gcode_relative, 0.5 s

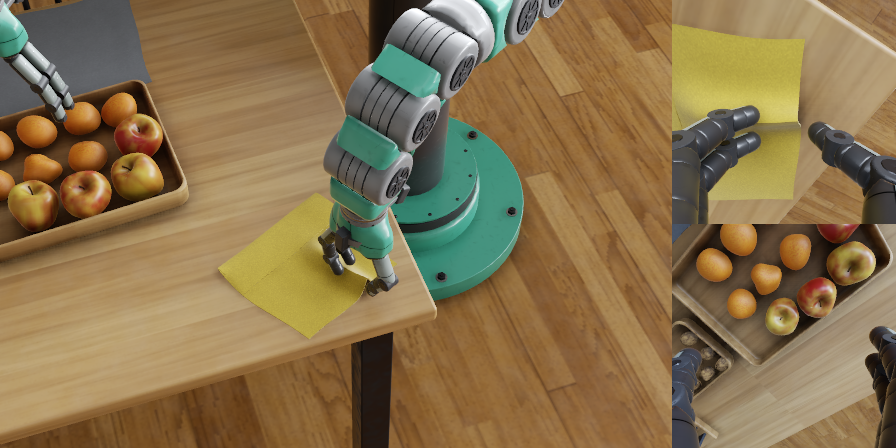R 706 -433 233, 0 0 -100, 9 100 0, 126, tips 0 -75 146, 12 74 147, -12 74 147. L 762 35 33, -4 -6 -100, 57 82 -7, 37, tips 0 28 145, 12 -27 146, -12 -26 147. Camera 1632 198 1259, -61 -13 -78, -19 98 -2

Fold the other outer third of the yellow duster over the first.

T1 G91 G1 X0.0 Y0.1 Z0.0
T2 G91 G1 X0.6 Y5.8 Z-3.8 A-14.1 B9.5 C-1.1 S37.2
